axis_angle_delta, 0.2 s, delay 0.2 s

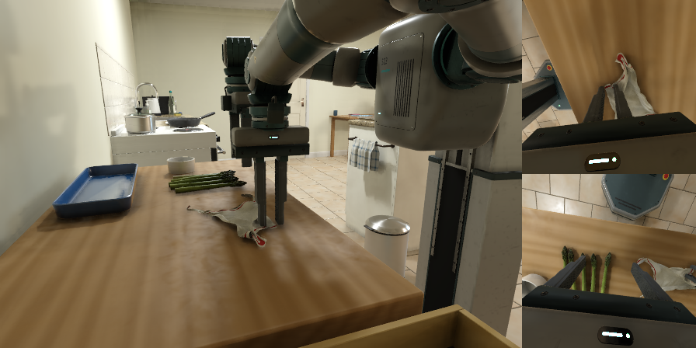R 509 -57 81, 1 -1 -100, -20 98 -1, 110. L 467 210 17, 0 0 -100, 99 11 0, 21. Base. Camera 539 742 235, -10 -96 -24, -99 11 -2

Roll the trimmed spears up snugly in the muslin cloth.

right position: 0.0 0.0 0.0
left position: -0.1 0.4 0.0
base: 0.0 0.0 0.0
